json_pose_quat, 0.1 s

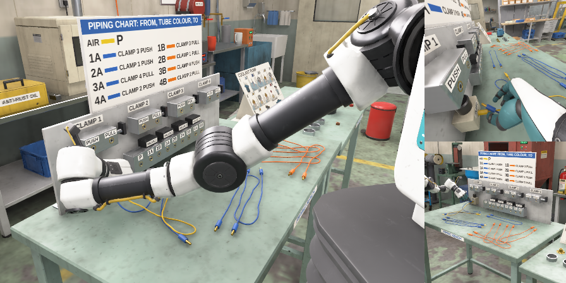R 487 -577 83, 26 -60 -76, -92 -39 0, 14, tips 15 27 124, 15 67 125, 6 44 74, -10 41 66, -22 39 59. Base. Camera 374 247 528, -18 -91 -38, -98 20 1
{"arm": {"position": [0.487, -0.577, 0.083], "rotation": [0.191, 0.783, -0.516, 0.290], "gripper": 0.014, "thumb": [0.015, 0.027, 0.124], "index": [0.015, 0.067, 0.125], "middle": [0.006, 0.044, 0.074], "ring": [-0.010, 0.041, 0.066], "little": [-0.022, 0.039, 0.059]}, "base": [0.000, 0.000, 0.000]}

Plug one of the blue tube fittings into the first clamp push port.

{"arm": {"position": [0.487, -0.582, 0.075], "rotation": [0.187, 0.786, -0.508, 0.298], "middle": [0.006, 0.043, 0.073], "ring": [-0.010, 0.041, 0.065], "little": [-0.021, 0.039, 0.059]}}
